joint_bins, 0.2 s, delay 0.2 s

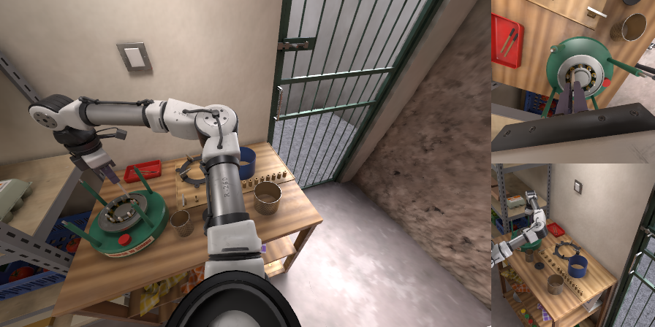R joints 7 109 -88 88 108 -93 130, 665 346 224, 0 -1 -100, -74 -68 0, 5. Torso joints 619. Base. Camera 252 -13 616, 72 -12 -68, -16 -99 0

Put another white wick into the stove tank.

128 128 126 129 128 130 128 1 128 128 128 128
